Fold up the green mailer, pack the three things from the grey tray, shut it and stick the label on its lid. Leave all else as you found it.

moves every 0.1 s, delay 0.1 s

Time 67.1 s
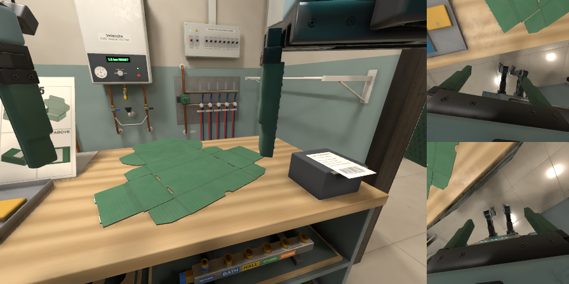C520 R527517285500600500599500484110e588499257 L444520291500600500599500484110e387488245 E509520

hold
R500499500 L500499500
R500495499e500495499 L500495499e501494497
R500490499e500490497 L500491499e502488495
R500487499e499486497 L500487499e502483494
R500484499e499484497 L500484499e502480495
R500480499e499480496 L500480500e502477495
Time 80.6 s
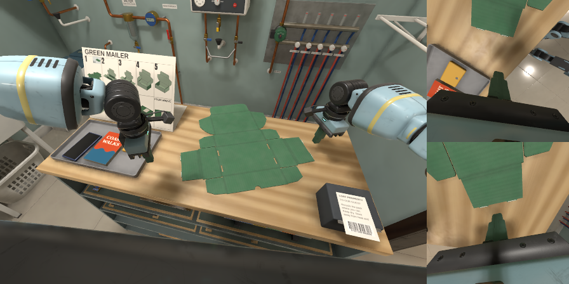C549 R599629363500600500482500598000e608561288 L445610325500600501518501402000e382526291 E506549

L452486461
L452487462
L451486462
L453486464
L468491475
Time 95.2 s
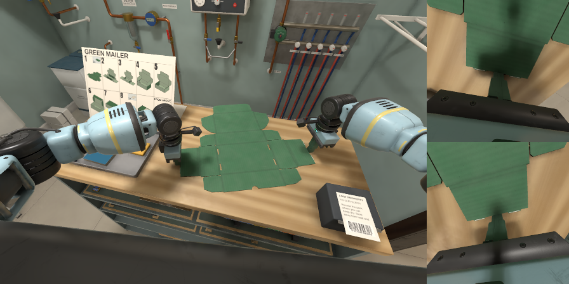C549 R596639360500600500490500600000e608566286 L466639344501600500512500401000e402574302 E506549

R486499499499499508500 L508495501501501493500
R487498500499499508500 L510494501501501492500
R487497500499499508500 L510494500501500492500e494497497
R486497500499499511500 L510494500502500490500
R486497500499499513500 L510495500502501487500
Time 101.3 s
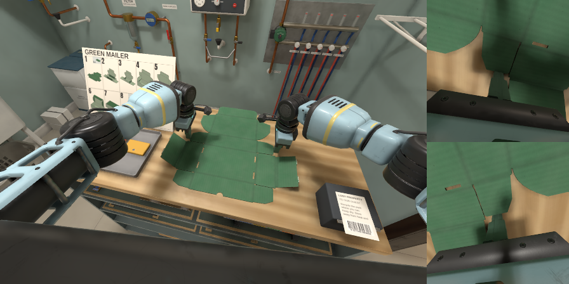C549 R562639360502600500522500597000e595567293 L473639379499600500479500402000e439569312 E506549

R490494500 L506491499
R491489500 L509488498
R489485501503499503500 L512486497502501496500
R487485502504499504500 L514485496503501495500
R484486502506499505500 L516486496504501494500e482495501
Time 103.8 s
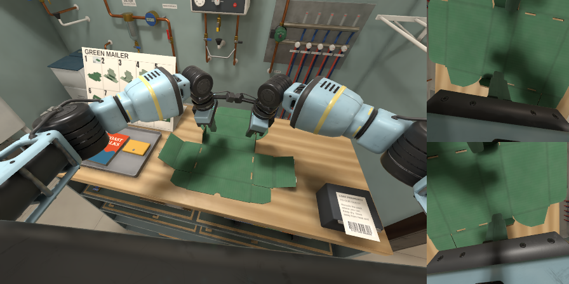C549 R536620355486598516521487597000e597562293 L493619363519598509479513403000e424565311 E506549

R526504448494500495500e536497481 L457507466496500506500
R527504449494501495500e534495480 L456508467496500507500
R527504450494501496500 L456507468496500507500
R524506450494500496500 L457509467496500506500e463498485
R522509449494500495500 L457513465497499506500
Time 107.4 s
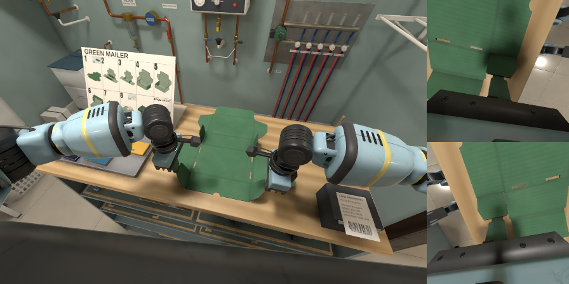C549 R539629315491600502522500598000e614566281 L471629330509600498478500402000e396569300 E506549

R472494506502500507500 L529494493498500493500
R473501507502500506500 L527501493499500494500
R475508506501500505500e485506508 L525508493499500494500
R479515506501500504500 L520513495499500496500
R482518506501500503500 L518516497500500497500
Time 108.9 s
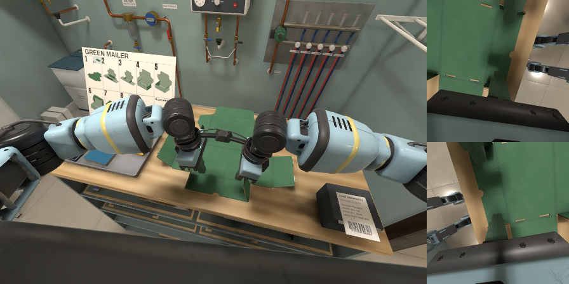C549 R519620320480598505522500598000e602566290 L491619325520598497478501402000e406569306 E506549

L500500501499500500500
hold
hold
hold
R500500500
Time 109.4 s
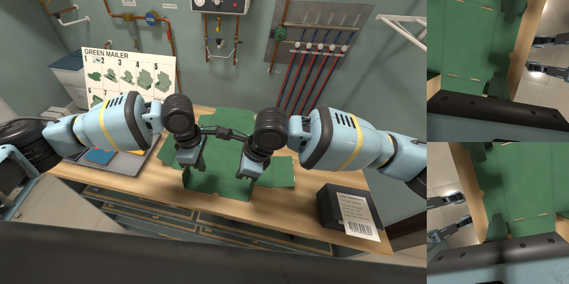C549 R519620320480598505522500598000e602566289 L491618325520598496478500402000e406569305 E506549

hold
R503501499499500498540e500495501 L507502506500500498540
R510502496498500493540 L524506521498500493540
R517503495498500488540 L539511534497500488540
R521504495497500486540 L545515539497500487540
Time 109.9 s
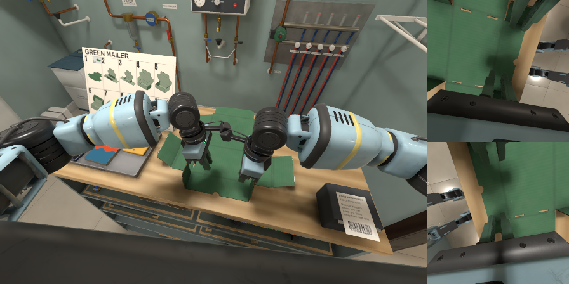C549 R523621318490599503522500598028e602564291 L501621333530595493478500402029e413572307 E506549

R520504495497500489540 L546519536497500486540
R517506495498500494540 L546529526497500486540
R513514495500500498528 L538534515498499488532
R506528496 L520526507
R500532500 L505516503
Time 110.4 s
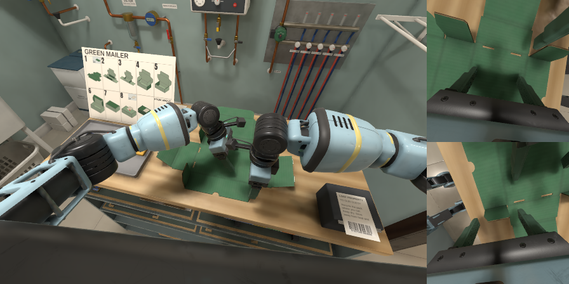C549 R531628316500600500522500598084e603566289 L520635345548587488479499402090e431582306 E506549

R500520505 L500511502
R501504508 L499510501
R503493510
R503488511
R504485514500500500500
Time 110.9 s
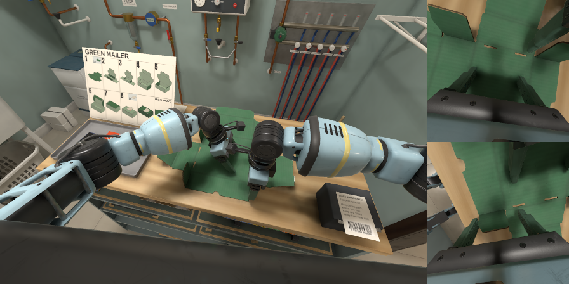C549 R532630320500600500521500598085e602567290 L520637346549587490479500402090e432583306 E506549

R505484518
R505486521
R505489523e497489505
R505493523
R506497523
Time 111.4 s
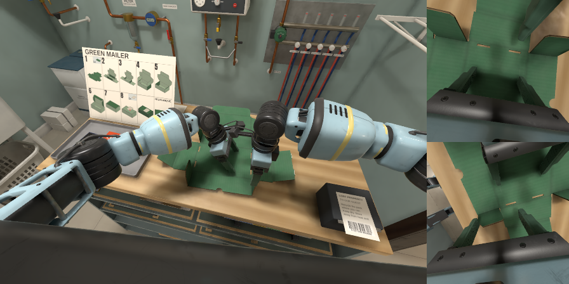C549 R534623330500600499521501598084e601562292 L520637346549587490479500402089e432583306 E506549

R506501524
R504499521
R504499519
R504500517 L500498499500501502500
R503501516 L497479501501501505500e499483507
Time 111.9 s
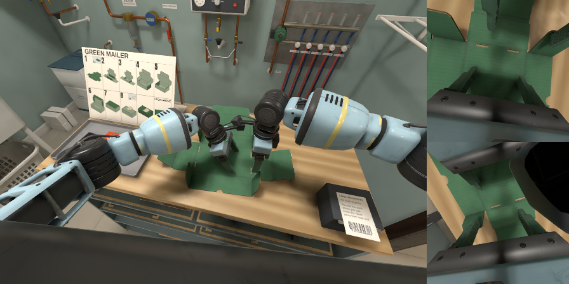C549 R536624340500600500521500598084e597561293 L520636345547588489479499402090e432583306 E506549

R503501512 L494459502502500507508e496471512
R502500506 L490448500502500509500
L489457489501500509508
L489476471499500507500
L490502464498501505500
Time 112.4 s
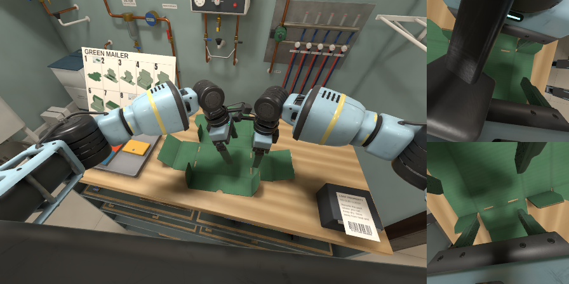C549 R537624343500600500521500598084e596561294 L515616340535593492479499402106e427570311 E506549

L496529479
L500542497499500501494
L501541505
L501531508500500500492
L501523507e506506498
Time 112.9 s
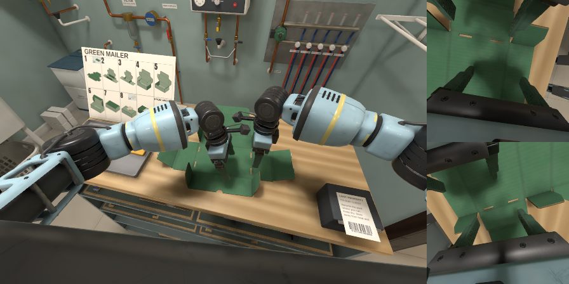C549 R537624343500600500521500598084e596561294 L514635337532594490479497402092e428579307 E506549

L501516504
L500511502
R500498501 L500509501
R500492503 L499509500
R503488515501500500500 L499509500
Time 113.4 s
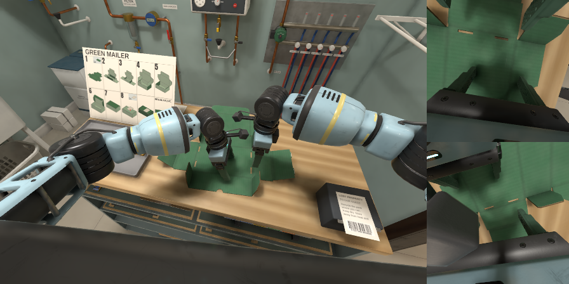C549 R537622343500600500521500598084e596561295 L515638339533594492479499402091e429580308 E506549

R509493538503500499500
R512501552505500499500
R511507550505500499500
R509509538505500499500e479499507
R505506519
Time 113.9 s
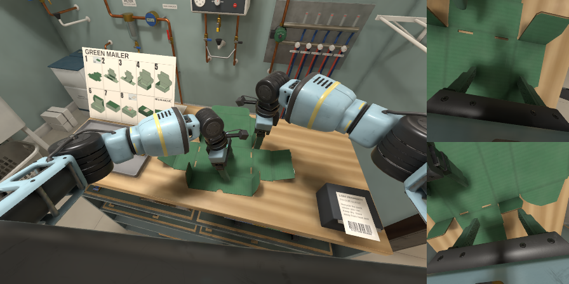C549 R542623365501600507521493597084e586560299 L515638339534594492479500402091e429580308 E506549

R502501507
hold
hold
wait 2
R501500503
hold
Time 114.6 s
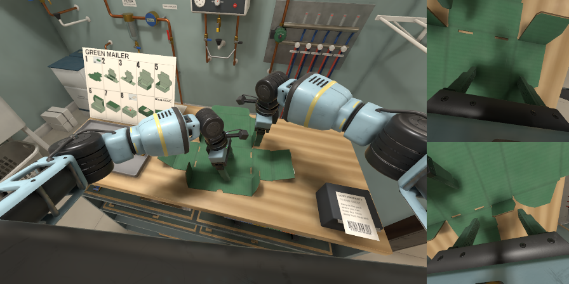C549 R542623367502600509521491597084e585560299 L515638339534594492479500402091e429580308 E506549

hold
hold
R497522511500496500500 L499508502497500501492
R495539519500493500500 L499508503497500501483
R495531510499495499500 L499508503
R497508498 L499508500
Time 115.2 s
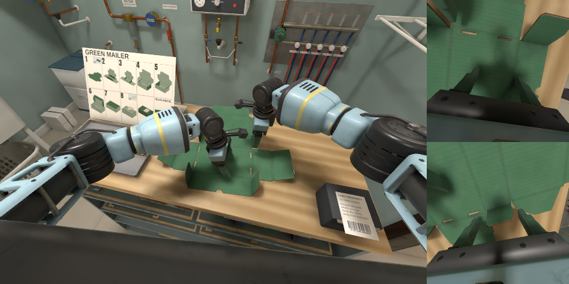C549 R541633371501600508515492598084e576565299 L515638340534594492479499402073e429579307 E506549

R499495491500499500500 L499508500
R500490490499500501500
R498487490498500501500
R497485487497500500500 L498508500498500501500
R496485483497500500500
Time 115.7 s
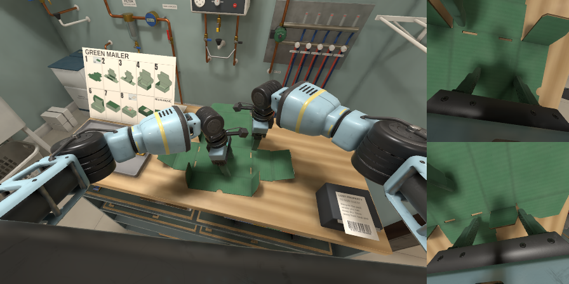C549 R540629366501600507514493599086e583563299 L515638341534594492478499402072e430579308 E506549

R497489480496500500500
R497494478496499501500e513495498
R496500476495499501500
R496502475494500501500
R495505474493500501500
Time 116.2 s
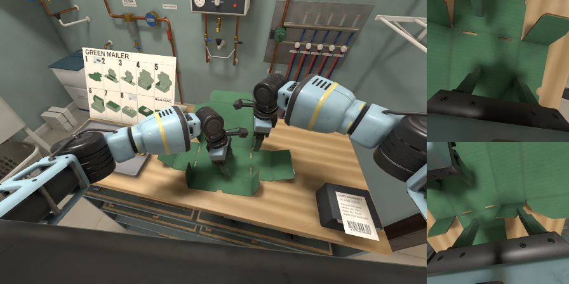C549 R538621357501600505514495599086e590559297 L515638341534594492478499402073e430580308 E506549

R496509477
R497512480
R499514484 L499507500
R500514489496500500485
R501515494
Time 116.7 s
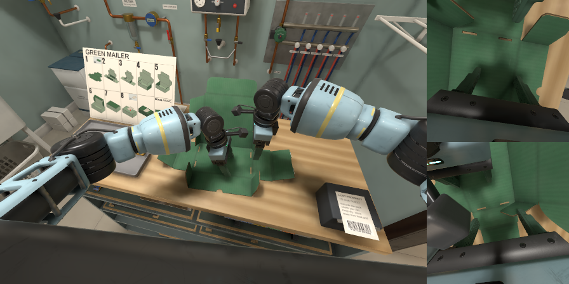C549 R537621348500600504514496599084e595560296 L515638341534594492478499402073e430580308 E506549

R502515498
R502514499
hold
hold
hold
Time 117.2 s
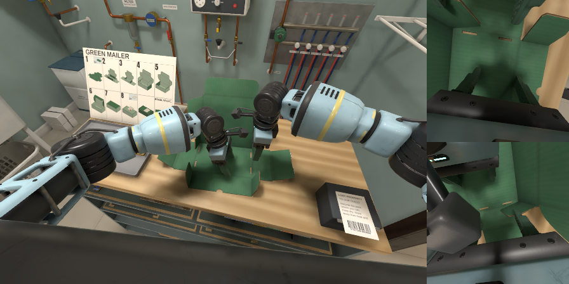C549 R537622347500600504514496599069e595561296 L515638341534594492478499402074e430580308 E506549

R502505507
R503498514
R504497519497500500500
R504498520499500500500
R504501521500500500500
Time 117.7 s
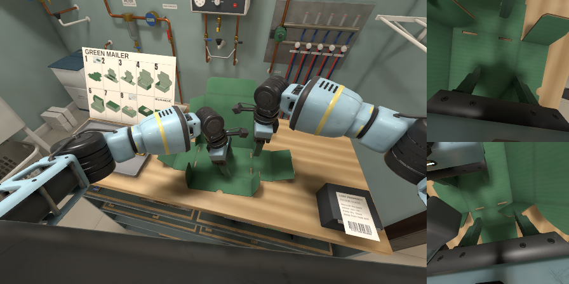C549 R538620352501600502514498599070e591559297 L515638340534594492478499402073e430579308 E506549

R504505523501500500500
R504508525502500500500
R503511525502500499500
R504513524502500499500
R504514521502500500500
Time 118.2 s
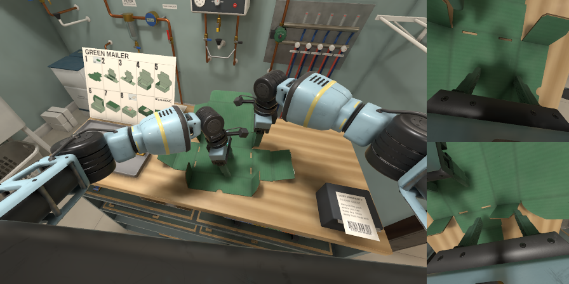C549 R540623365501600505514495599070e582561299 L515638341534594492478499402073e430579308 E506549

R503510518502500500500
R501504516501500500514 L499506500
R500489511e491490504 L499500501
R500477503 L500493504498499500517
R498481484500500500500 L505490509499497496500
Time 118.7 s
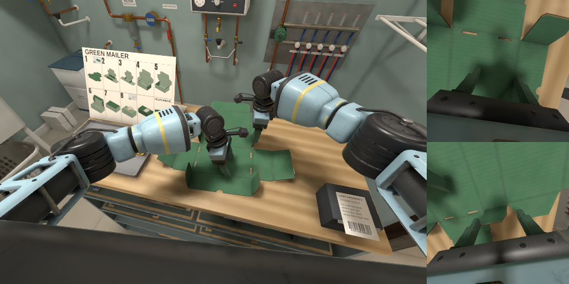C549 R541622372501600507514493599084e577558300 L515637341533594491479498402074e430579308 E506549

R496495465499500500500 L510493511500495492500
R495502455498500500500 L511498513500494491500
R493502448497500500500e534502488 L511502516499496491500
R491502443497500501500e532501488 L510506515499499492500
R492502439496500501500e528503487 L506509508499500495500
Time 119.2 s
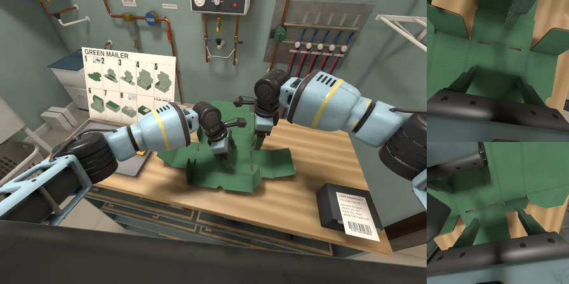C549 R537618348501600505514495599084e595558295 L520635349548588493486500401090e432581307 E506549

R493503438e524505487 L502510502
R492501441497500500500e519504489 L501510500
R494502449496500500500e514504492 L500511500
R497502471 L499509500
hold
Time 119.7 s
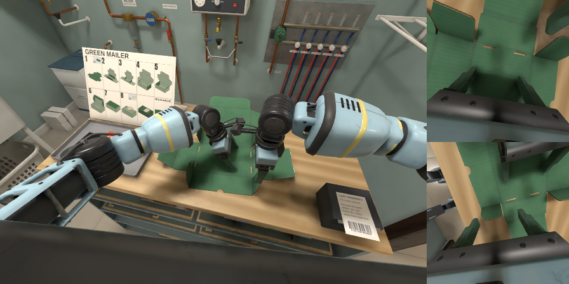C549 R534618322501600501514499599084e605560290 L521637350550586493486500401090e434582307 E506549

R500502500
hold
hold
R500509502500499501500
R500519503500498501500
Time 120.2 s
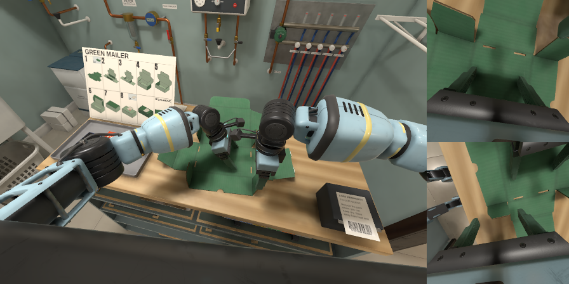C549 R534619321500600500514500599084e605560290 L521637350550586493486500401090e433583307 E506549

R501530502
R500535502
R501525505
R501510509
R501497510
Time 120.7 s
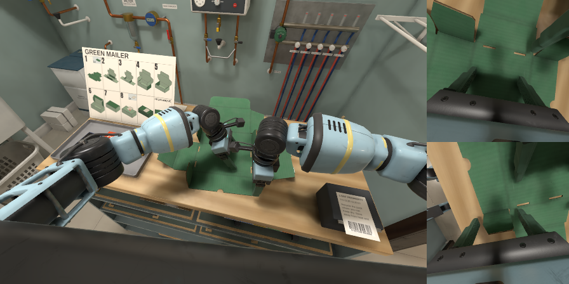C549 R534632323500600500513500599084e603567289 L521637350550586493486500401090e433582307 E506549

R500491510
R501486513
R502485517
R503486521
R503489523
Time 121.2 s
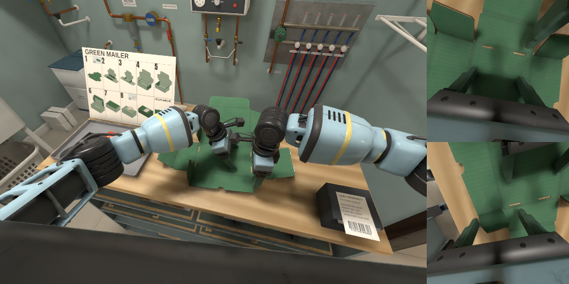C549 R535627328500600499512501599086e601564291 L521637351550586493486500401090e434582307 E506549

R504493525
R504496525e493493505
R504498524
R504501524
R504505523
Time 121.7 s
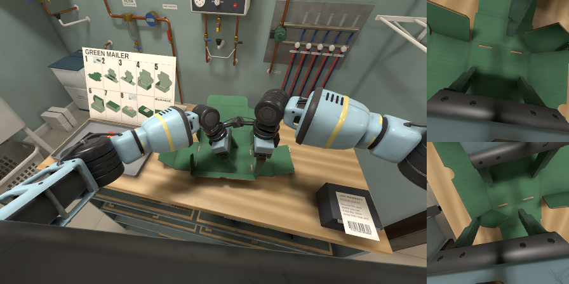C549 R536622339499600498513502599086e597561294 L521637351550586493486500401090e434582307 E506549

R504508521
R504509518
R503510516
R502509510
R502508504
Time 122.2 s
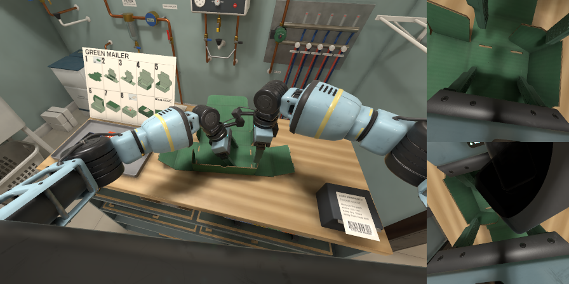C549 R537623348499600498513502599084e593561296 L521637351550586493486500401090e434583307 E506549

hold
hold
R501508504
R501508506 L499508498500500501500
R501508505 L498499501500497502500
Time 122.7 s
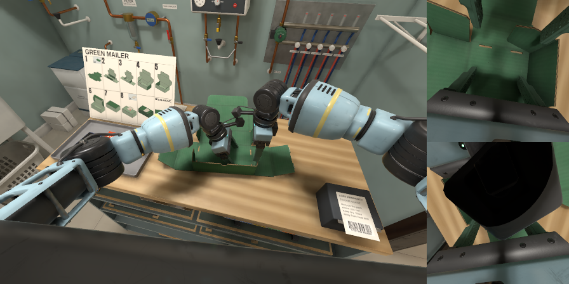C549 R537623349500600498513502599084e592561296 L521637351550586493486500401090e433583307 E506549

L496489504500494503500
L496475507501495505500
L497466506501498507508
L497461501500500508500e503471511
L495462494500500508512
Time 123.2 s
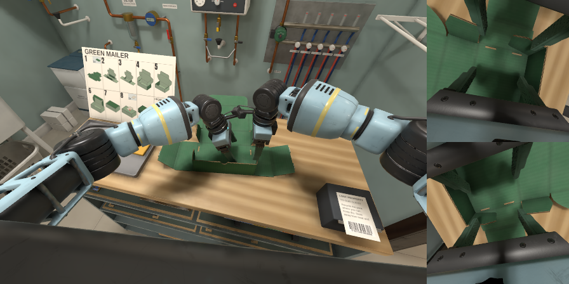C549 R537623350500600499513501599084e592561296 L519626352543590497493500400098e433573310 E506549

L494476478499500507500
L494497464497501506500
L496523474
L498540493499500501494
R501506500 L498542504
